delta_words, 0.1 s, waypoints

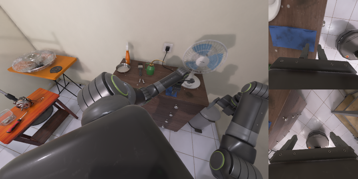R 456 489 218, 0 100 0, 48 0 -88, 110. L 314 607 482, 7 99 9, -24 10 -97, 27. Camera 1468, 0 77 64, 100 0 0

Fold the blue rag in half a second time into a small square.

R away 1 L right 1 down 23 away 7 tipnear 2 cw 1 tipleft 2
